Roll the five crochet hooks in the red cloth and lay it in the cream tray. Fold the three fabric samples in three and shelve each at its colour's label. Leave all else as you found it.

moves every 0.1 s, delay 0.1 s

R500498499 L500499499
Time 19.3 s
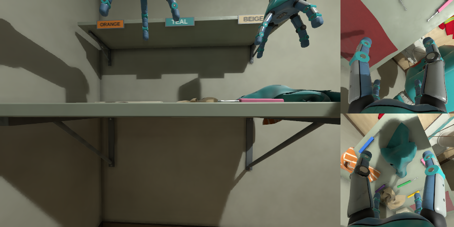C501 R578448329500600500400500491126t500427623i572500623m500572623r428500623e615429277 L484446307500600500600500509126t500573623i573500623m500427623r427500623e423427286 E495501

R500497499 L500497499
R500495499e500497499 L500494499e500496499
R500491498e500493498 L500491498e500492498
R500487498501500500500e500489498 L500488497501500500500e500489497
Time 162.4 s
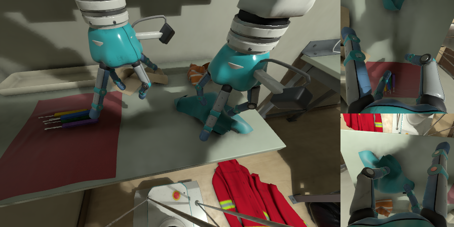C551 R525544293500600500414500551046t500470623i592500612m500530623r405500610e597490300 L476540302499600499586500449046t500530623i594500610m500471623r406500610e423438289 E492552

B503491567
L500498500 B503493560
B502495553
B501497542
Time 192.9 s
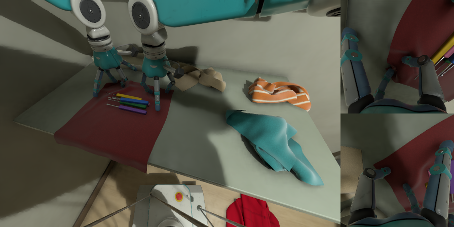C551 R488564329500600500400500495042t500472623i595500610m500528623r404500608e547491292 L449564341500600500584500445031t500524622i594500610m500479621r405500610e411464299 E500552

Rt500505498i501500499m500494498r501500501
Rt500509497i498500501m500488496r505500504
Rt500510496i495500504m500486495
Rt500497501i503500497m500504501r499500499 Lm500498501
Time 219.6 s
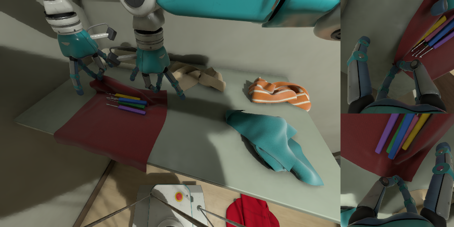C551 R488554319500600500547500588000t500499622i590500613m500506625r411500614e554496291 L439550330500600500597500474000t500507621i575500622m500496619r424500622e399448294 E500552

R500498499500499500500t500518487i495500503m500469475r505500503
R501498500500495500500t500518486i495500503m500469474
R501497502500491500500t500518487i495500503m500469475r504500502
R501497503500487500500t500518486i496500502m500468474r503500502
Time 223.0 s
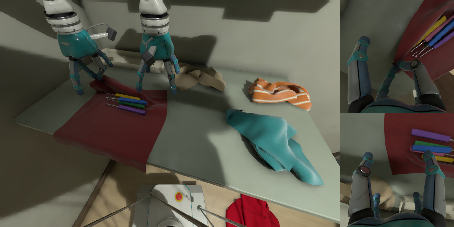C551 R491549326500600500438500578126t500428624i573500623m500570624r427500623e556487295 L440550330500600500597500474000t500507621i575500622m500496619r424500622e399448294 E500552

R500498499500499500500t500507502i490500503m500490503r510500503
R500499499500497500500t500501500i500500499m500499500r500500499
R499500499500496500500t500506499i495500499m500494499r505500499
R498501498500495500500t500509498i492500498m500492498r508500498
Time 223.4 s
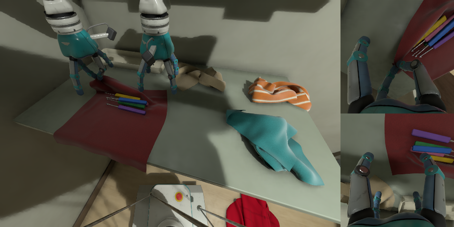C551 R491549326500600500436500577122t500431624i566500625m500566625r434500625e556487295 L440550330500600500597500474000t500507621i575500622m500496619r424500622e399448294 E500552

R498502498500495500500t500510499i490500499m500491499r510500499
R498504498500495500500t500509500i489500500m500489500r510500500
R498506498500495500500t500508500i488500500m500488500r511500500
R498509497501496500500i488500500m500488500r512500500
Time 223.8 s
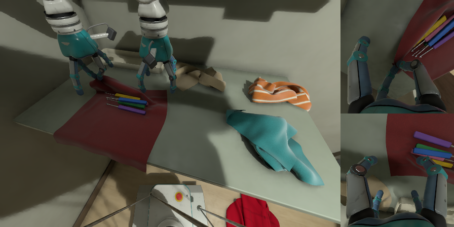C551 R490551326500600500431500572104t500441623i558500623m500558623r442500623e555488295 L440550330500600500597500474000t500507621i575500622m500496619r424500622e399448294 E500552

R497514497501497500500t500506500i489500500m500489500r511500500
R496517496t500506500i488500500m500488500r512500500
R497515497t500507500i489500500m500489500r512500500
R499509498500500500500t500508500i495500500m500495500r505500500
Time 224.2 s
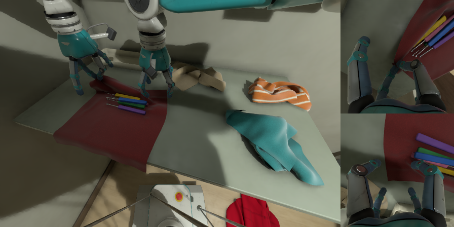C551 R488557325500600500427500569082t500449623i544500623m500544623r455500623e552491293 L440550330500600500597500474000t500507621i575500622m500496619r424500622e399448294 E500552

R500503499t500509500i495500500m500495500r505500500
R500500499t500511500r503500500
Rt500506499i487500497m500487497r513500497
Rt500501500i499500500m500499500r501500500
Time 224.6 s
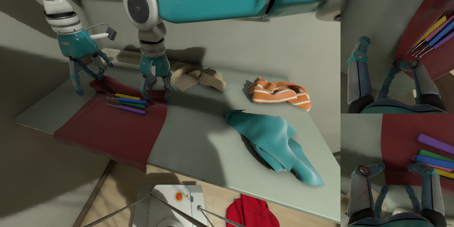C551 R488560324500600500427500569065t500459623i537500623m500537623r462500623e552492292 L440550330500600500597500474000t500507621i575500622m500496619r424500622e399448294 E500552

R500500499t500502500i501500500m500501500r499500500
R500503499
R500507499
R500508500r499500500
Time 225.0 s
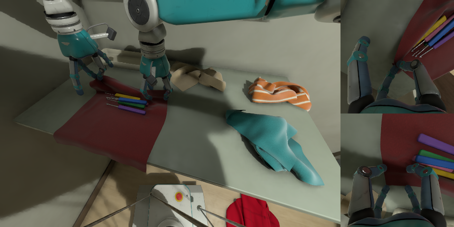C551 R488561324500600500427500569058t500463623i535500623m500535623r465500623e551492292 L440550330500600500597500474000t500507621i575500622m500496619r424500622e399448294 E500552

R500506501
R500502500
R500501500
hold
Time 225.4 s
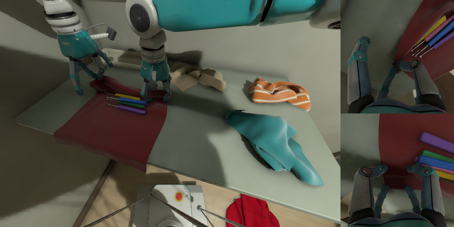C551 R488564325500600500427500569058t500464623i536500623m500535623r464500623e550493291 L440550330500600500597500474000t500507621i575500622m500496619r424500622e399448294 E500552

hold
Rt500502500i498500500m500498500r502500500
Rt500511497i485500496m500485496r515500496
Rt500520494i473500491m500473491r527500491
Rt500522491i470500487m500470487r530500487
Rt500513496i483500494m500483494r517500494
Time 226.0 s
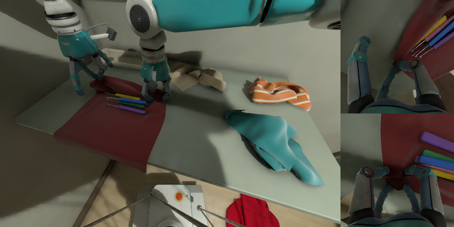C551 R488564325500600500427500569038t500473621i525500620m500524620r475500620e550494291 L440550330500600500597500474000t500507621i575500622m500496619r424500622e399448294 E500552

Rt500503501i497500501m500497501r503500501
Rt500497504i505500506m500505506r495500506
Rt500493504i510500506m500510506r490500506
Rt500488504i517500506m500517506r483500506
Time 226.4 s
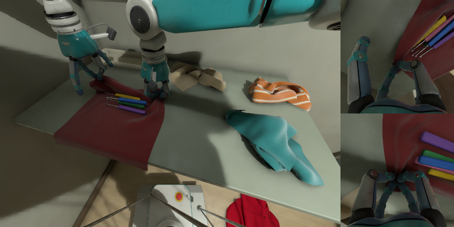C551 R488564325500600500427500569013t500484618i511500616m500510616r489500616e550494291 L440550330500600500597500474000t500507621i575500622m500496619r424500622e399448294 E500552

Rt500486504i519500505m500519505r481500505
Rt500487503m500515503
Rt500489502i510500502m500511502r490500502
Rt500491501i507500501m500508501r493500501
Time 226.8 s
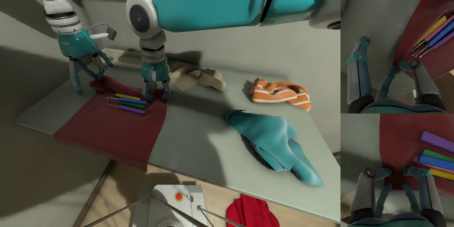C551 R488564325500600500427500569041t500473622i527500622m500527622r473500622e550493291 L439550330500600500597500474000t500507621i575500622m500496619r424500622e399448294 E500552

Rt500492501i507500501m500507501r494500501
Rt500499500i499500500m500499500r501500500
Rt500509498i489500497m500489497r511500497
Rt500519494i476500491m500476491r523500491
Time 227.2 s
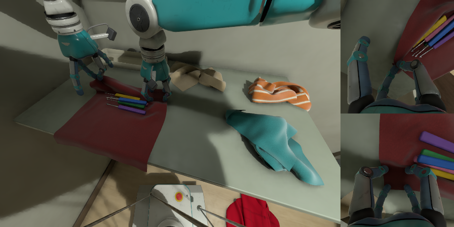C551 R488564325500600500427500569051t500467623i530500623m500531623r470500623e550493291 L439550330500600500597500474000t500507621i575500622m500496619r424500622e399448294 E500552

Rt500526489i467500483m500467483r533500483
Rt500518493i477500489m500477489r523500489
Rt500490505i515500507m500515507r485500507
Rt500482509i523500511m500521510r477500511
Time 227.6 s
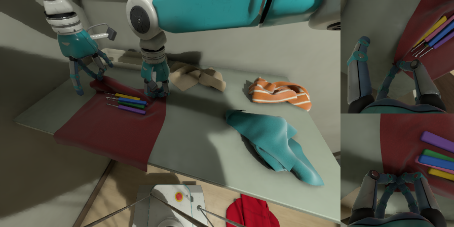C551 R488564325500600500427500569004t500490615i506500613m500507614r494500613e550494291 L440550330500600500597500474000t500507621i575500622m500496619r424500622e399448294 E500552

Rm500520508
hold
Rt500494501i507500501r494500501
Rt500494501i506500501m500504501r494500501
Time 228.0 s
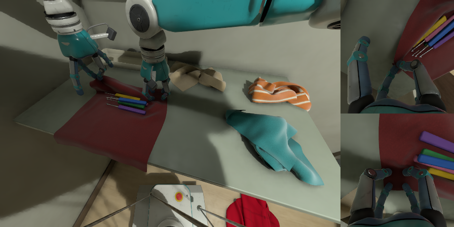C551 R488564325500600500427500569038t500475622i525500622m500526622r475500622e550493291 L440550330500600500597500474000t500507621i575500622m500496619r424500622e399448294 E500552

Rt500494501i506500501
Rt500499500i500500501m500500501r500500501
Rt500507498i490500497m500491497r510500497
Rt500514495i480500492m500481492r520500492
Rt500519492i474500487m500474487r526500487
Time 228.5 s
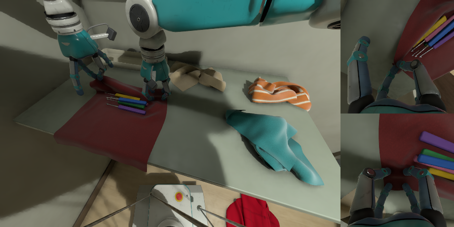C551 R488564325500600500427500569035t500475622i523500622m500524622r477500622e550493291 L439550330500600500597500474000t500507621i575500622m500496619r424500622e399448294 E500552

Rt500513495i483500492m500483492r517500492
Rt500504500i496500500m500496500r504500500
Rt500497503i503500503m500502503r497500503
Rt500492505i510500506m500509506r490500506
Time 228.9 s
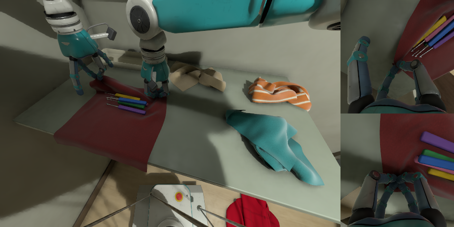C551 R488564325500600500427500569007t500489617i507500616m500509616r493500616e550494291 L440550330500600500597500474000t500507621i575500622m500496619r424500622e399448294 E500552

Rt500488505i516500506m500514506r484500506
Rt500489504i516500506m500515505r484500506
Rt500491503m500510503
Rt500495502i504500502m500504502r496500502
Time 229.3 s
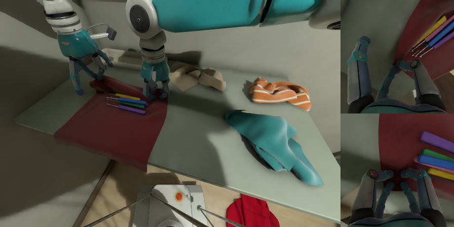C551 R488564325500600500427500569028t500479622i521500622m500521622r479500622e550494291 L440550330500600500597500474000t500507621i575500622m500496619r424500622e399448294 E500552

Rm500502501
Rt500499501i499500500m500499500r501500500
Rt500505499i493500498m500493498r507500498
Rt500509497i488500495m500488495r512500495
Rt500514493i481500490m500480490r520500490
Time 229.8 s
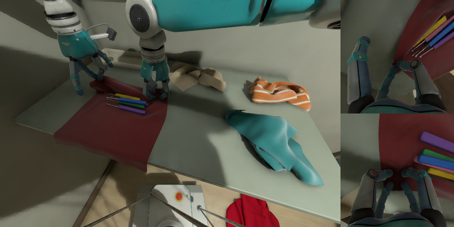C551 R488564325500600500427500569027t500480622i519500622m500520622r481500622e550493291 L439550330500600500597500474000t500507621i575500622m500496619r424500622e399448294 E500552

Rt500513494i482500491m500482491r518500491
Rt500493504i510500505m500509505r490500505
Rt500490506i513500507m500512507r487500507
Rt500491505
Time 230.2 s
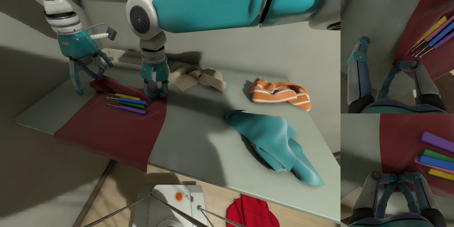C551 R488564325500600500427500569011t500487620i510500619m500511619r490500619e550494291 L440550330500600500597500474000t500507621i575500622m500496619r424500622e399448294 E500552

Rt500497502i503500502m500503502r497500502
Rt500504498i492500497m500492497r508500497
Rt500509495i484500492m500484492r516500492
Rt500512494i481500490m500482490r519500490
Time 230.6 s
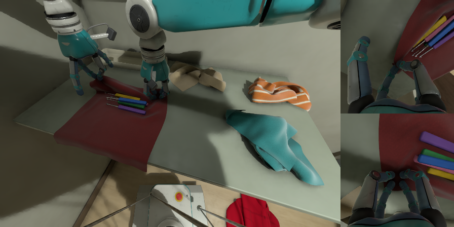C551 R488564325500600500427500569015t500485621i514500621m500514621r486500621e550493291 L439550330500600500597500474000t500507621i575500622m500496619r424500622e399448294 E500552

Rt500507497i489500494m500489494r511500494
Rt500492505i511500506m500511506r489500506
hold
Rt500492504
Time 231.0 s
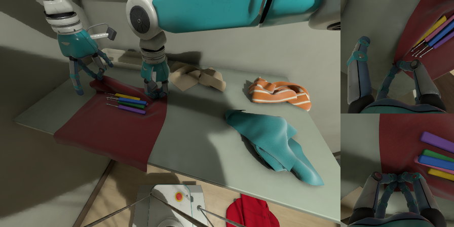C551 R488564325500600500427500569008t500488620i510500619m500510620r490500620e550494291 L440550330500600500597500474000t500507621i575500622m500496619r424500622e399448294 E500552

Rt500494502m500506502
Rt500494501i505500501m500506501r494500501
R501497499t500494502m500507502 L502498499
R500493499t500492502i508500502m500509502r492500502 L504498498
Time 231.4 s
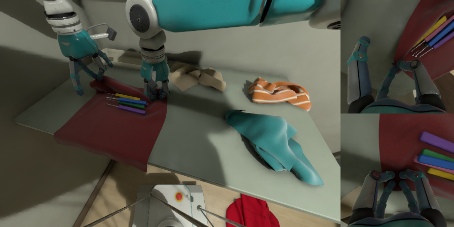C551 R488564325500600500427500569020t500483622i516500622m500516622r484500622e550493291 L440550330500600500597500474000t500507621i575500622m500496619r424500622e399448294 E500552

R500488499i506500501m500507501r494500501e503492504 L505499495
R500484499t500498499m500503499 L505499493
R503483501500504500500t500496499i506500499m500505499r494500499 L504500492
R505484504500508500500t500499500i502500500m500502500r498500500 L503501491
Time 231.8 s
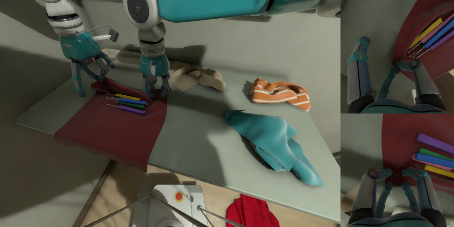C551 R488559325500600500428500569033t500477623i523500624m500523623r477500624e551491293 L442551328500600500597500474000t500507621i575500622m500496619r424500622e400448295 E500552

R507486507500510500500t500492500i508500500m500508500r492500500 L501500491
R508487509500512500500t500497500i503500500m500503500r497500500 L500500491
R509488509500513500500t500490500i510500500m500510500r490500500 L499501491
R509488508500513500500t500498500i503500500m500503500r497500500 L498502489
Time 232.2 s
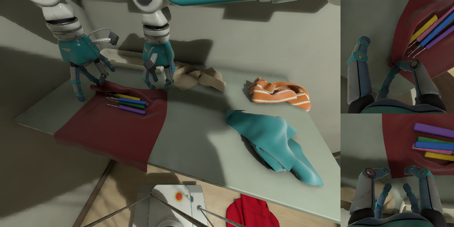C551 R491553328500600500440500580044t500471623i528500623m500529623r472500623e554489294 L442551324500600500596500474000t500507621i575500622m500496619r424500622e400447294 E500552

R507490507500510500500t500493500i508500500m500507500r492500500 L497504488
R504492506500505500500i505500500r495500500 L497506486
R502494504500502500500m500504500 L496508486
R501495502 L496509488
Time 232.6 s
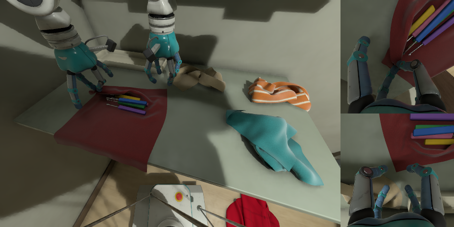C551 R494550332500600500450500587058t500464623i536500623m500535623r464500623e556487295 L441554319500600500597500474000t500507621i575500622m500496619r424500622e398447294 E500552

R500497501 L498508491
L499505493
L499502495
hold
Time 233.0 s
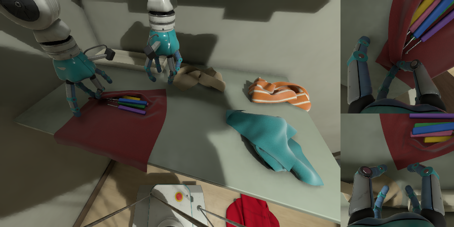C551 R494549332500600500451500587060t500463623i537500623m500536623r463500623e556487295 L440558316500600500597500474000t500507621i575500622m500496619r424500622e398449294 E500552

hold
hold
Ri501500500m500501500r499500500
Rt500494502i511500502m500507502r489500502
Rt500482503i526500502m500519503r474500502
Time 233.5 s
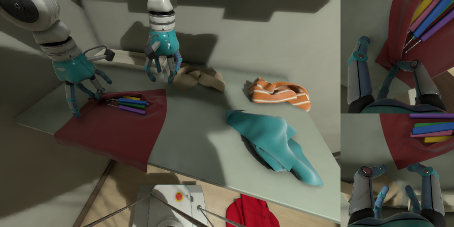C551 R494549332500600500451500587060t500463623i537500623m500537623r463500623e556487295 L440558316500600500597500474000t500507621i575500622m500496619r424500622e398449294 E500552

Rt500471501i549500491m500529501r451500491
Rt500471498i546500487m500530498r454500487
Ri535500484r465500484
Rt500490498i515500491
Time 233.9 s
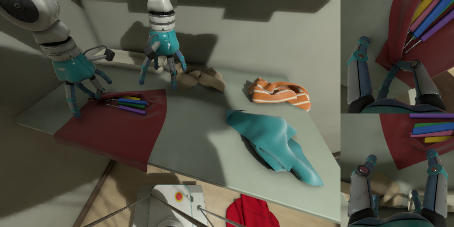C551 R494549332500600500451500587119t500434625i584500618m500566625r416500618e556487295 L440558316500600500597500474000t500507621i575500622m500496619r424500622e398449294 E500552

Rt500496499i507500495
Rr497500497
R500498499500501500500t500501500r497500497
R500498499500504500500t500501500i503500497
